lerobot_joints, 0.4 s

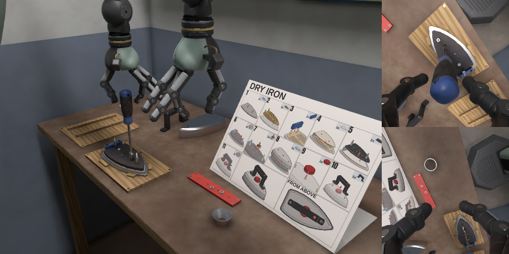R joints 125 63 -133 134 -72 3 1, 380 -311 303, 0 0 -100, -91 43 0, 36, tips 0 -28 145, 23 102 130, 0 26 146, -23 102 129. L joints 97 10 -110 103 -70 2 130, 446 -2 238, 0 0 -100, -60 80 0, 46, tips 0 32 145, 23 -102 129, 0 -31 147, -23 -102 129. Torso joints 900. Base. Camera -101 -686 550, 70 57 -43, 63 -78 -1
{"right_j1.pos": 125.1, "right_j2.pos": 63.3, "right_j3.pos": -132.6, "right_j4.pos": 134.0, "right_j5.pos": -72.0, "right_j6.pos": 3.4, "right_j7.pos": 0.7, "right_grip.pos": 29, "right_thumb_x.pos": 0.0, "right_thumb_y.pos": -27.6, "right_thumb_z.pos": 144.8, "right_index_x.pos": 23.0, "right_index_y.pos": 101.9, "right_index_z.pos": 129.8, "right_middle_x.pos": 0.0, "right_middle_y.pos": 26.1, "right_middle_z.pos": 146.5, "right_ring_x.pos": -23.0, "right_ring_y.pos": 102.0, "right_ring_z.pos": 129.4, "left_j1.pos": 96.7, "left_j2.pos": 9.5, "left_j3.pos": -110.3, "left_j4.pos": 102.9, "left_j5.pos": -69.9, "left_j6.pos": 2.2, "left_j7.pos": 129.7, "left_grip.pos": 36, "left_thumb_x.pos": 0.0, "left_thumb_y.pos": 32.5, "left_thumb_z.pos": 144.5, "left_index_x.pos": 23.0, "left_index_y.pos": -102.5, "left_index_z.pos": 129.4, "left_middle_x.pos": 0.0, "left_middle_y.pos": -31.1, "left_middle_z.pos": 146.7, "left_ring_x.pos": -23.0, "left_ring_y.pos": -102.1, "left_ring_z.pos": 129.0, "t1.pos": 900.3, "forward.pos": 0.0, "left.pos": 0.0, "turn_left.pos": 0.0}

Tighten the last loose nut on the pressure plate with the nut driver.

{"right_j1.pos": 125.5, "right_j2.pos": 63.4, "right_j3.pos": -132.5, "right_j4.pos": 134.1, "right_j5.pos": -72.3, "right_j6.pos": 3.8, "right_j7.pos": 0.8, "right_grip.pos": 29, "right_thumb_x.pos": 0.0, "right_thumb_y.pos": -28.1, "right_thumb_z.pos": 145.2, "right_index_x.pos": 23.0, "right_index_y.pos": 102.5, "right_index_z.pos": 129.4, "right_middle_x.pos": 0.0, "right_middle_y.pos": 26.2, "right_middle_z.pos": 146.4, "right_ring_x.pos": -23.0, "right_ring_y.pos": 102.8, "right_ring_z.pos": 128.6, "left_j1.pos": 96.3, "left_j2.pos": 9.7, "left_j3.pos": -109.3, "left_j4.pos": 103.0, "left_j5.pos": -70.9, "left_j6.pos": 1.6, "left_j7.pos": 163.8, "left_grip.pos": 37, "left_thumb_x.pos": 0.0, "left_thumb_y.pos": 32.7, "left_thumb_z.pos": 144.5, "left_index_x.pos": 23.0, "left_index_y.pos": -102.5, "left_index_z.pos": 129.6, "left_middle_x.pos": 0.0, "left_middle_y.pos": -31.3, "left_middle_z.pos": 146.6, "left_ring_x.pos": -23.0, "left_ring_y.pos": -101.4, "left_ring_z.pos": 129.8, "t1.pos": 898.0, "forward.pos": 0.0, "left.pos": -0.1, "turn_left.pos": 0.0}
